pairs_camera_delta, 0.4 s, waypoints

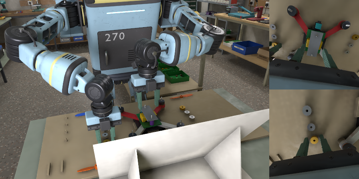R -99 180 759, 4 89 45, 96 -16 23, 35. L 51 55 812, 5 89 45, 96 -16 22, 54. Base. Camera 525, -4 -89 -45

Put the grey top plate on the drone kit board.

R: position x=-2 y=-21 z=-10 rotation rx=+0.1 ry=+0.8 rz=+0.5 grip=+39 | L: position x=+1 y=+25 z=+14 grip=-26 | base forward=+0 left=+0 turn_left=+0.0
